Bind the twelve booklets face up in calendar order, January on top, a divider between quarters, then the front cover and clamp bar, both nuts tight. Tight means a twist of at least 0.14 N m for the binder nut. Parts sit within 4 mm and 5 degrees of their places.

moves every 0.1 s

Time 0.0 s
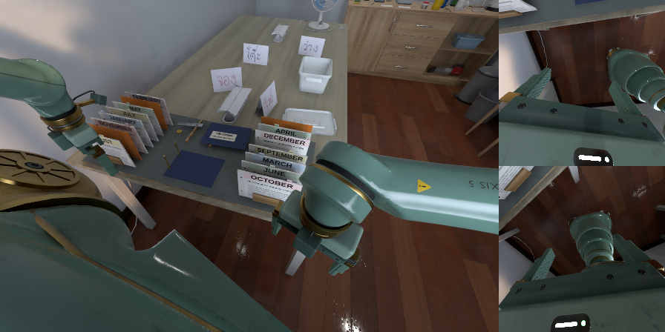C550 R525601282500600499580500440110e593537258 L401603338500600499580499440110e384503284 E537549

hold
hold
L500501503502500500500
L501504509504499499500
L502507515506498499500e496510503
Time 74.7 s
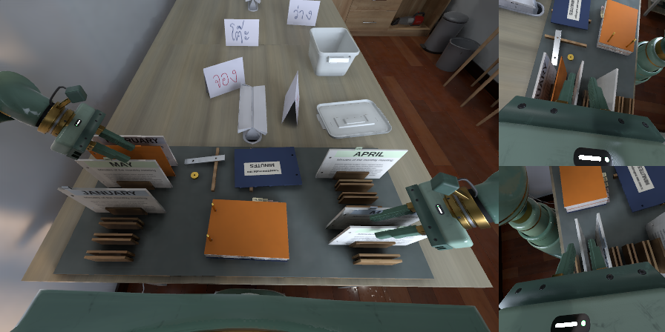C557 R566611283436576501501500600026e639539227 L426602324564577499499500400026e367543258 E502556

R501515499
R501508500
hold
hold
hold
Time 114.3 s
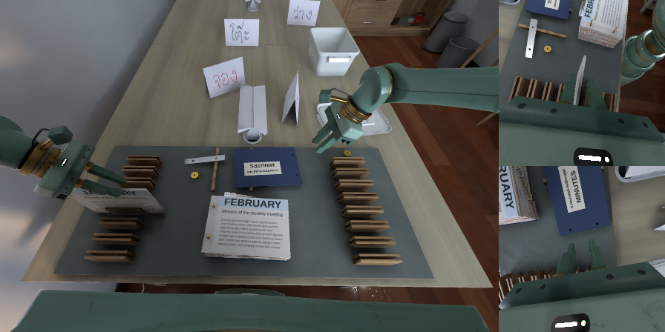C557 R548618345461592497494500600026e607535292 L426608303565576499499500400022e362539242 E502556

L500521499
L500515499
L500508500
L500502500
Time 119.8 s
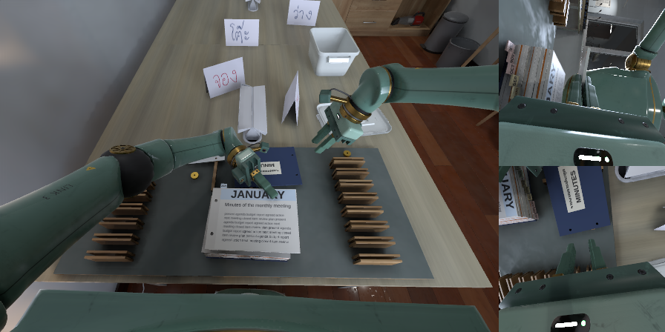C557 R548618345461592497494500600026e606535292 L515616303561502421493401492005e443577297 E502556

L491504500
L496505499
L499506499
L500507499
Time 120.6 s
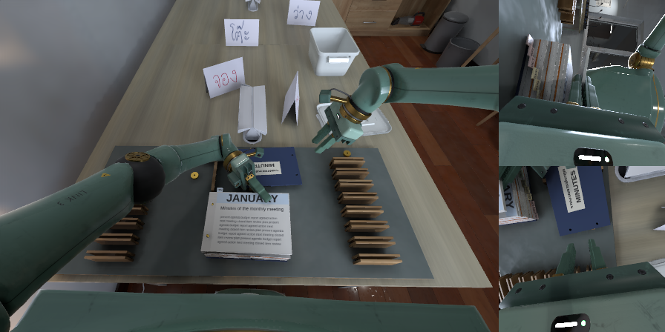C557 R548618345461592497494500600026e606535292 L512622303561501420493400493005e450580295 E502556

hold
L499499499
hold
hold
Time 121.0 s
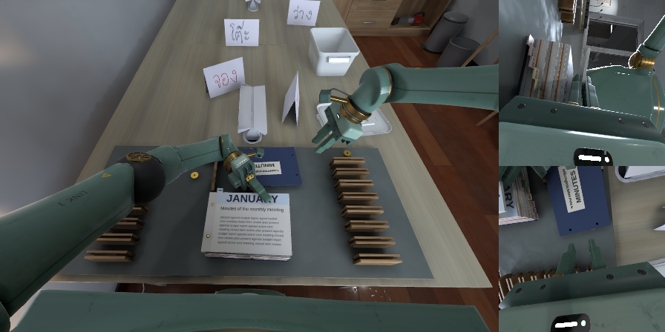C557 R548618345461592497494500600026e606535292 L512622303561501420493400493005e449580295 E502556

R500500499501500500514 L500499500500500500514
L500499500500500500512
R500499500
L500500499
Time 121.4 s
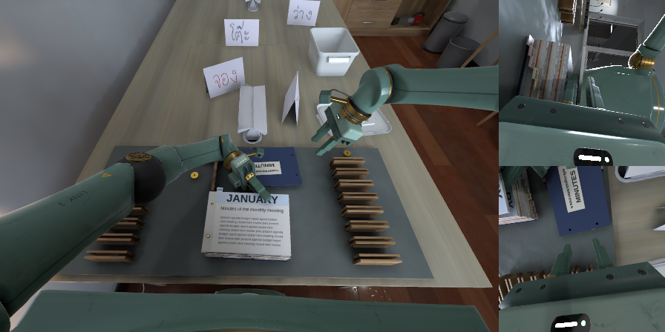C557 R548618345461592498494500600040e606535292 L512622303561502420493401493017e450580295 E502556

R498500500
R492506499 L500500501503500500500
R484514500 L500501504508500500500
R476526501 L500502508513500500500
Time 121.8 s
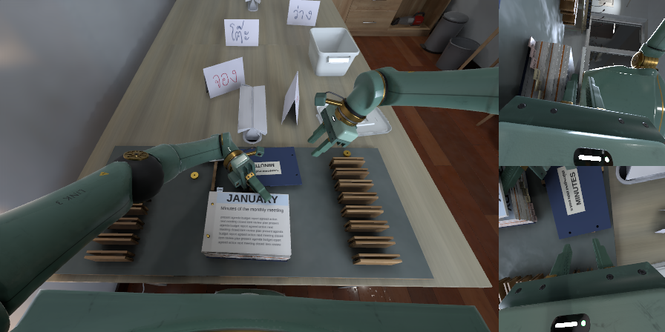C557 R545621345461592498494500600040e604536294 L512623304560506421493401488017e448579296 E502556

R473534501500501500500 L500502510517500499500
R482532500 L500501510518500499500
R494525499 L501498510518500499500
R500515499 L500487512517498499500
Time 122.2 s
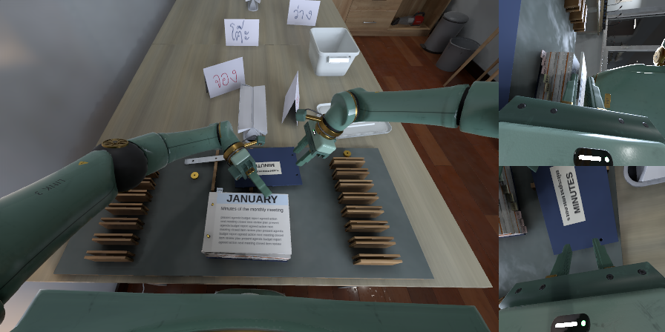C557 R537633345461592498495500600040e597545297 L512623307560522423492406466017e441574299 E502556

R500506500 L498477514513495500500
L493479514506490501500
L489486511499485502500
L488491509495483502500
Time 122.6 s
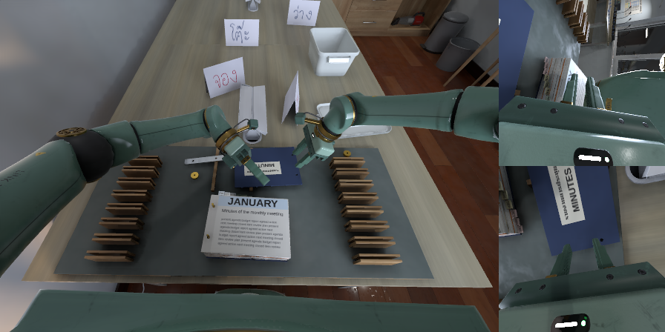C557 R537635345461592498495500600040e596546297 L510616313569534436500412453017e425570300 E502556

L487493508494482502500
L487495508493483502500
L487495509493483502500
L487496509494483502500
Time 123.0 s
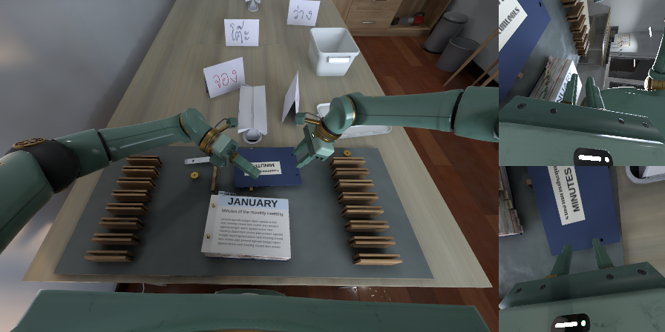C557 R537635345461592498495500600040e596546297 L505613317582531453514408464017e411571295 E502556

L487495509494482502500
L486496508494482502500
L486496508494483502500
L487497508494483502500
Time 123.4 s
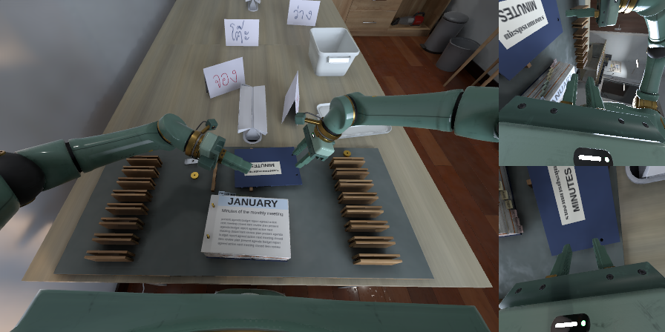C557 R537635345461592498495500600040e596546297 L499612321591531473525406477017e400571288 E502556

L487497509494483502500
L487499509494483502500
L487502509494483502500
L490510508495484502500
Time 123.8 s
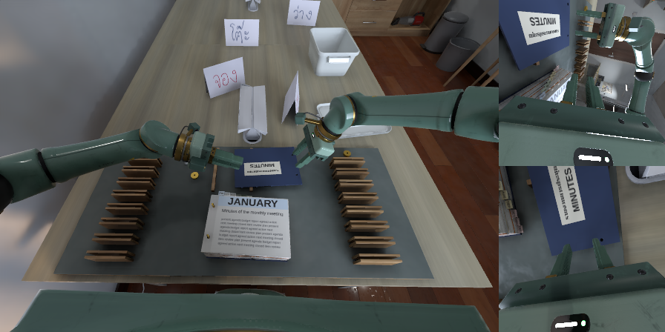C557 R537635345461592498495500600040e596546297 L493612325594533494532406493017e391570282 E502556

L494518507495486502500e494503492
L501523504497491501500e502506498
L504522501e507509501
L504514499
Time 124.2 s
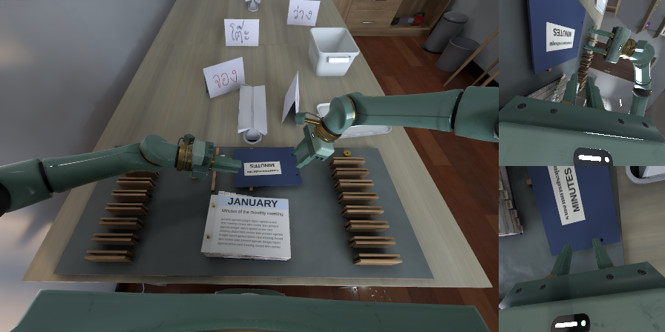C557 R537635345461592498495500600040e596546297 L493620327594534505534406502017e391573280 E502556

L502506499
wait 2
L500499500
hold
R500501499 L500499500500500500523
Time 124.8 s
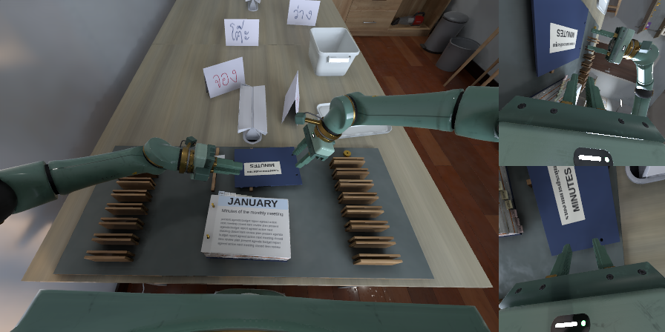C557 R537635345461592498495500600040e596546297 L493622327594534505534406502017e392574280 E502556

R498510500
R496517501
R496516501
R498509500
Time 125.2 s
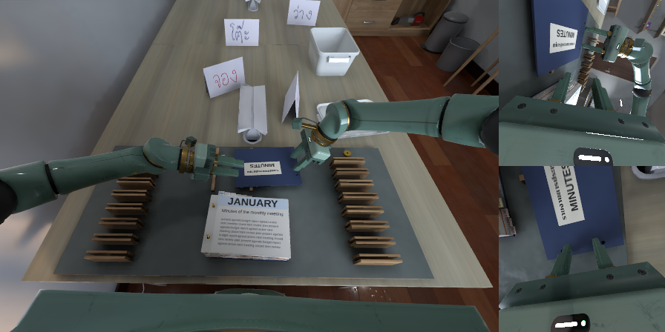C557 R536641345461592498495500600040e594550298 L493622327594534505534406502040e392574280 E502556

R500503500
hold
R503503500
R506503500 L500500500
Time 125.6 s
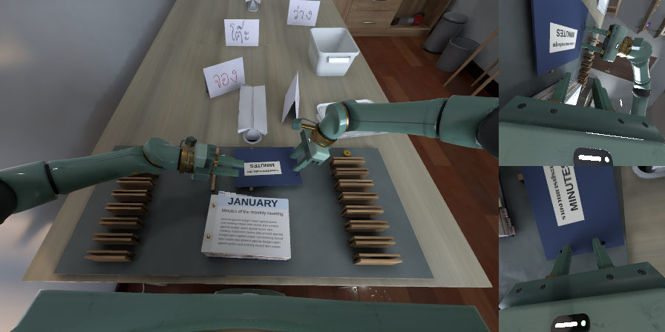C557 R536641346461592498495500600040e594550298 L493622327594534505534406502040e392574280 E502556

R510503500
R511503500
R510503500
R510503500
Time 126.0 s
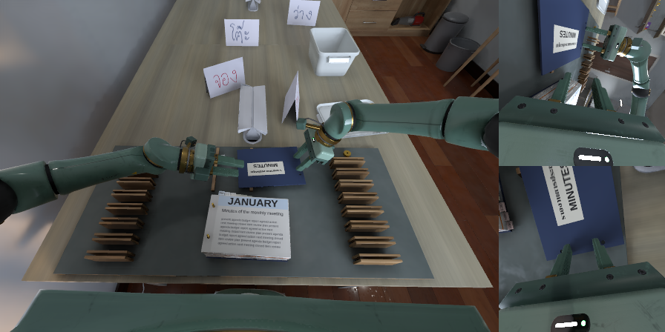C557 R540641346460592498495500600040e596550297 L493622327594534505534406502040e392574280 E502556

R511503500
R510503500
hold
R503502499
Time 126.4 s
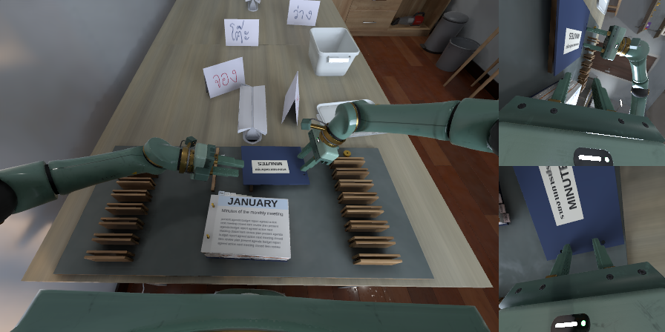C557 R543641346461592498495500600040e597550296 L493622327594534505534406502040e392574280 E502556

R502501499
hold
hold
hold
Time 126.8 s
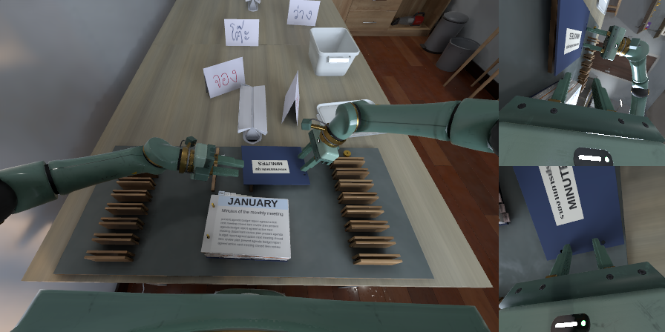C557 R543641346461592498495500600040e597550296 L493622327594534505534406502040e392574280 E502556

R501503499
R501504499
R501505500
R501504500
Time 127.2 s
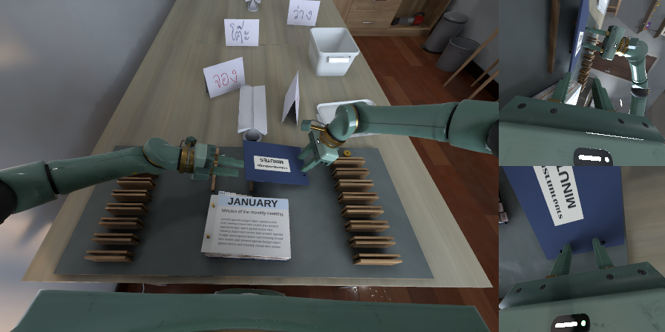C557 R543642346461592499495499600039e597551296 L493622327594534505534406502040e392574280 E502556

hold
hold
L509501499501499502500
L518504498502499503500e509494512
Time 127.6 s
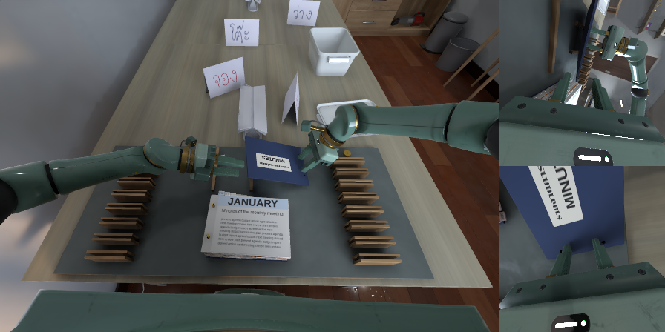C557 R543643346461592499495499600039e597551296 L495622327593535506535407502040e393573281 E502556

L523508499e515496516
L523512501501500501500e518502513
L519511501e517505509
L513508501e512503506
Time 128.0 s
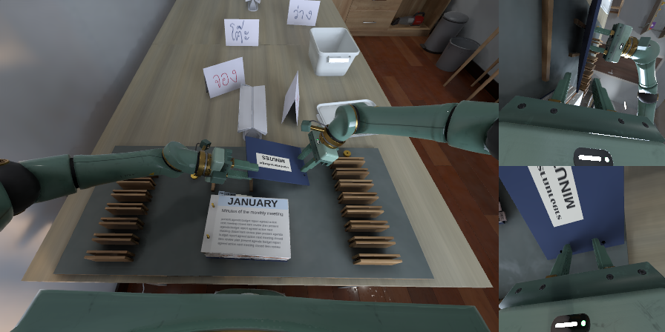C557 R543643346461592499495499600039e597551296 L504626327593537506537407500040e400574286 E502556

R500501499 L507504500
hold
L500500500
hold
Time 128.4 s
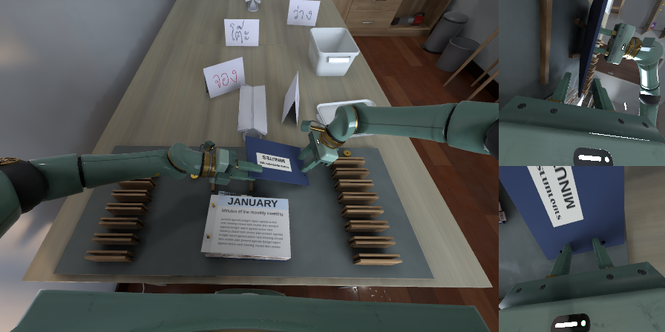C557 R543643346461592499495499600040e597551296 L506628327593537506537407500040e401574288 E502556

hold
hold
L500500499500500500460
hold
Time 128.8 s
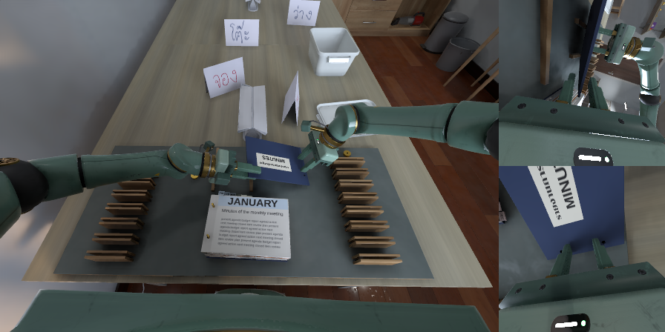C557 R543643346461592499495499600040e597551296 L506628327593537507537407500010e401574287 E502556

hold
L500499500
R504496499
R510487499
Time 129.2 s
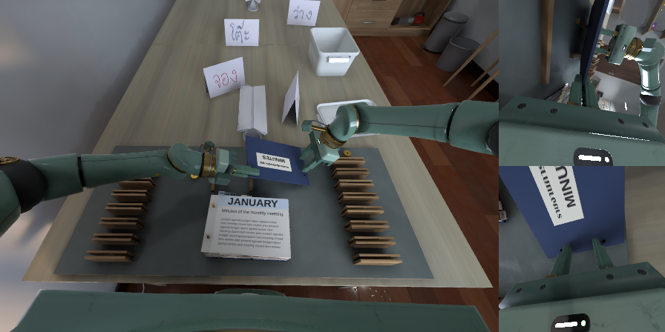C557 R544642346461592498495500600040e597551296 L506628327592538506538407500004e401574287 E502556

R515476497 L500493500
R518468494 L500483499
R517464492 L500471499502503502500e494470514
R513464489 L500463499505508504500e497456521
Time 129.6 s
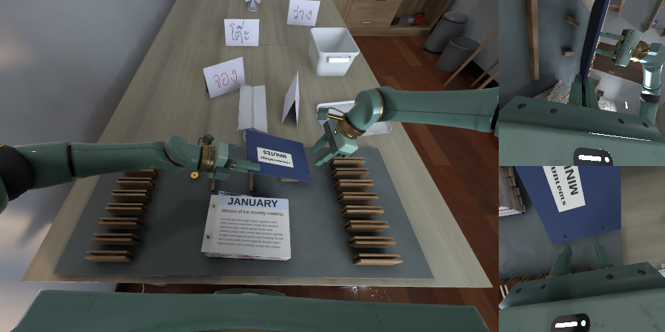C557 R551628344461592499495499600040e606542292 L505619327592539505539408498004e399568290 E502556

R511466487 L500461501507512506500e501452521
R510467487 L499466500507514508500e505457517
R508466487499500499500 L499471500508515509500
R506466488 L499473500508515508500
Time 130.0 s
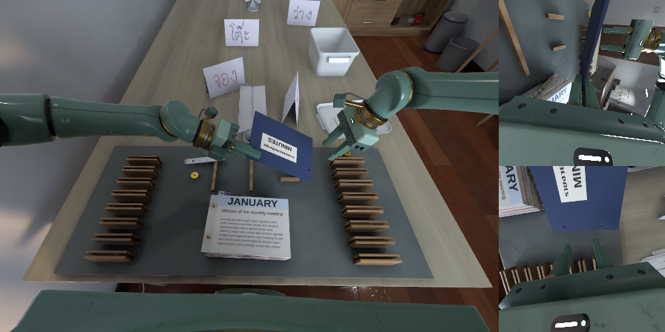C557 R555614338462592499495500600040e613533287 L505606327586550491547414479004e401549298 E502556

R502466489499500498500 L498475501508515508500
R499466490500500497500 L497477501509515508500
R495466491500501495500 L497479501509515508500
R490466492500501494500 L495481501510514509500
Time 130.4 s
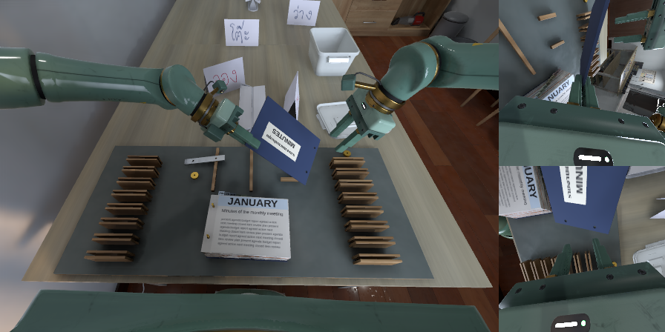C557 R554600335467594499496500600040e616524283 L504597328576562480550425458004e405536302 E502556

R486468494500501493500 L494483501510514508500
R483470496500501493500e484473507 L493485501510514508500
R481471498499501492500e479473510 L492488501510513508500
R479472498499501491500 L492489501510513508500
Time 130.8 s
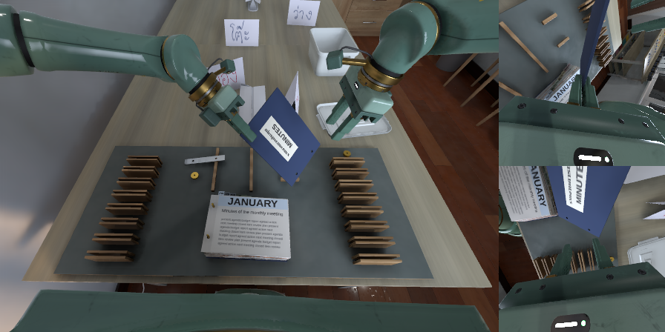C557 R547587333478597499498500600040e610513285 L500591329563574476549439438004e410525303 E502556

R478473498500501491500 L491491501510514508500
R478473498500501492500 L490492502511514507500
R477474498500501492500 L490494502511513507500
R476475499500501492500 L489495501511513507500
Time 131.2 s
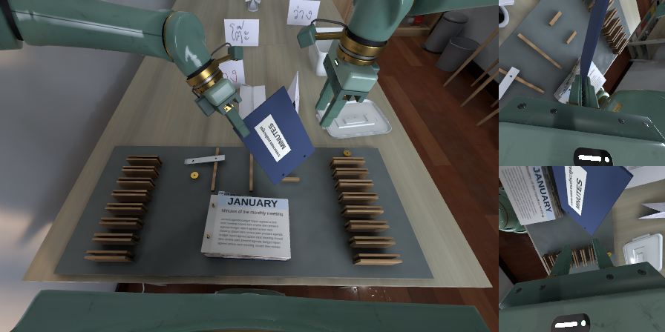C557 R537576333490600500500500600040e599503289 L496588329549584477540455420004e413518303 E502556

R474477499500501492500 L488495501511513508500
R472480499500501493500 L488495502511513508500
R469484499500501495500 L489496502511513507500
R467489500500501497500 L489496502511513507500
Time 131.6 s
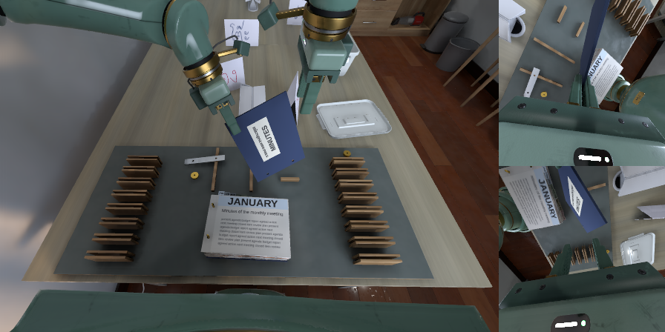C557 R525568333499600500501500600040e585496292 L491587330535592483527473408004e416511302 E502556

R465493500 L489495502511513507500
R464497500 L489495502511513507500
R468499500 L489495503511513508500
R476500500 L489495503511513508500
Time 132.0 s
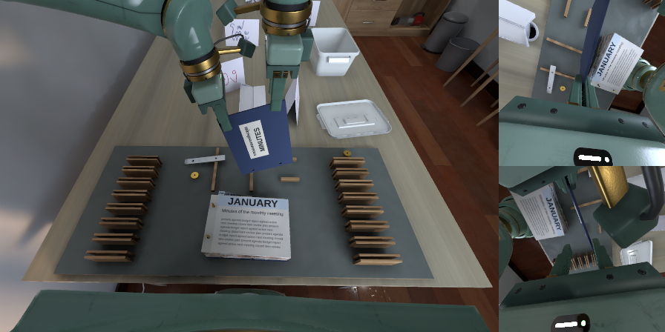C557 R511567333500600500502500600040e572496295 L486585332521598493510490401004e418504299 E502556

R485499500 L491495502509512507500
R493500499 L493496501507509505500
L495497501505506503500
hold
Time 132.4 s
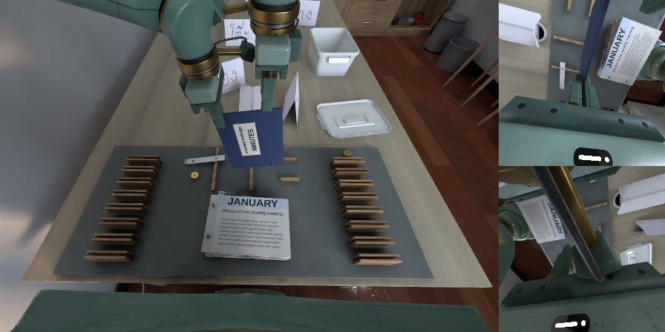C557 R508567333500600500502500600040e568497296 L483584333514599500498500400004e419500298 E502556

hold
hold
R503505499500501499500
R505512498500502498500
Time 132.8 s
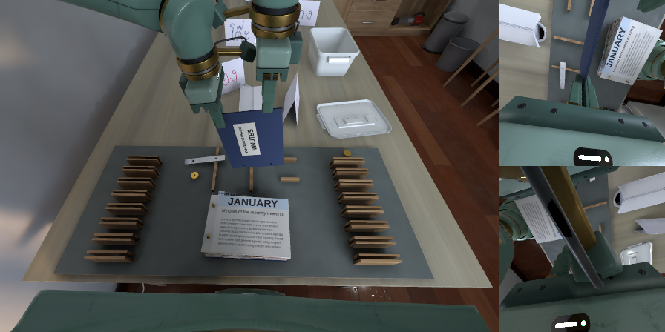C557 R508569333501600500503500600040e569497296 L483584333514599500498500400004e419499298 E502556

R504519498
R501522499
R500519499
R500513499
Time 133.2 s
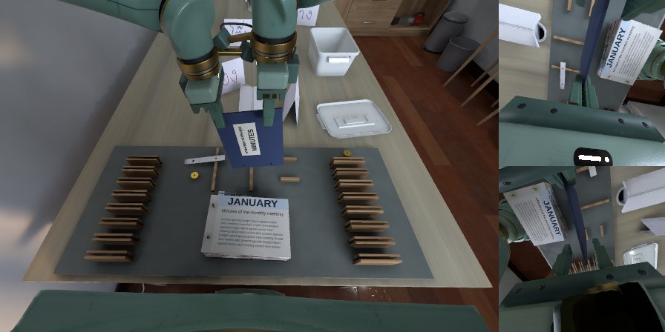C557 R509577332502600500503500600040e569501298 L483584333514599500498500400004e419499297 E502556

R500507499
hold
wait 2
R500499500500500500460
hold
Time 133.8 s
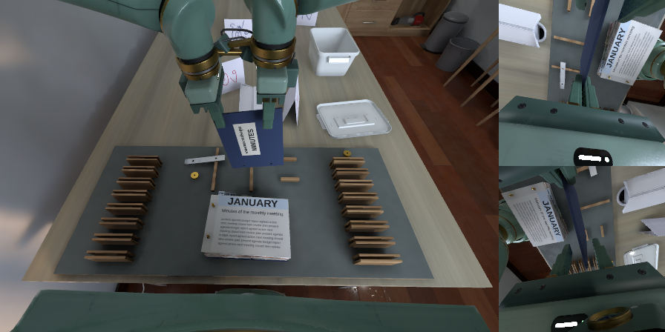C557 R509578332502600500503500600040e569502299 L483584333514599500498500400004e419499298 E502556

hold
hold
hold
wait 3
L500499500500499500532
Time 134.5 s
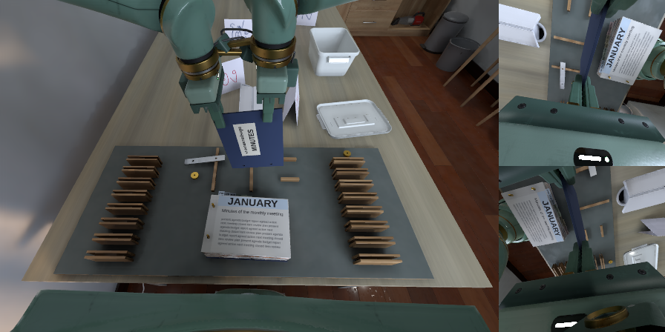C557 R509578332502600500503500600003e569502299 L483584333514599500498500400004e419500298 E502556

hold
hold
L500500499
L495496499
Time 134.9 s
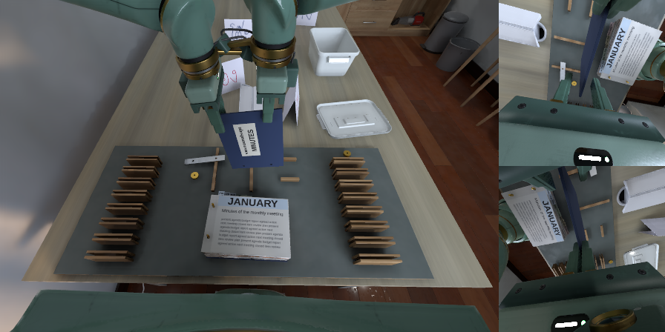C557 R509578332502600500503500600003e569502299 L483584333514599500499500400036e419499298 E502556

L485488499
R502493499 L472483500
R506484499 L459483500
R510481497498503503500 L451492500500501500500e458505482
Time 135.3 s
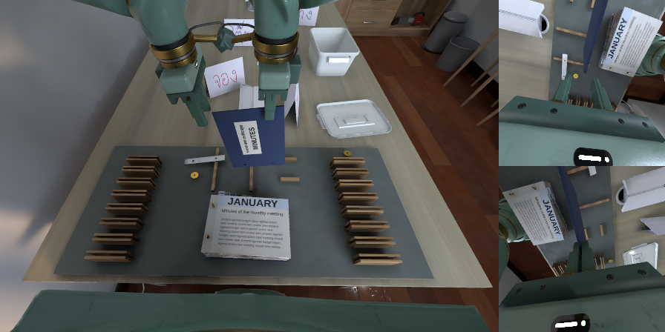C557 R510575332502600500503500600003e570500298 L472578333514599500499500400036e410497292 E502556

R511485493494508506500 L449505501e455519485
R510494492490511509500 L452516502500504501500e461524488
R506502492489511510500 L460520503501511501500e470524491
R505507492489512510500 L471519504502516501500e480521495
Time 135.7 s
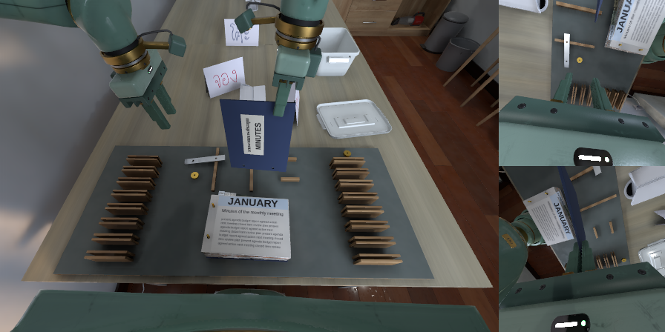C557 R514572329489599488516513598003e579502297 L452583333515599500491501400036e393506287 E502556

R504508491489512510500 L483516504503518501500e490515499
R504508491489512510500 L493513503503519501500
R504507492489512510500 L500511503502519501500
R504507492489512510500 L502510504502519501500
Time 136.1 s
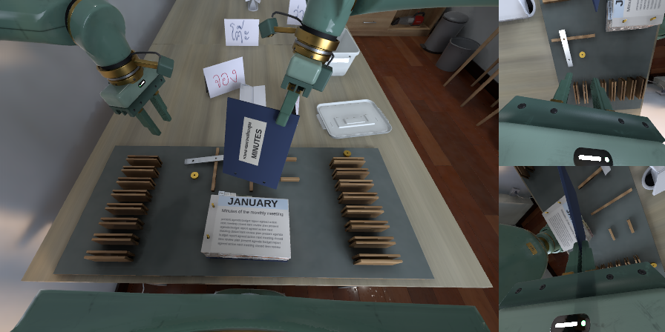C557 R516576326472593476530532590003e588510297 L448589335514599499464504407036e391511287 E502556

R504508491489512510500e521517496 L503510504503519500500
R504508490489512510500 L504509503503519500500
R503508490489512510500 L504509503503519500500
R503509489490512511500 L504509503502519500500
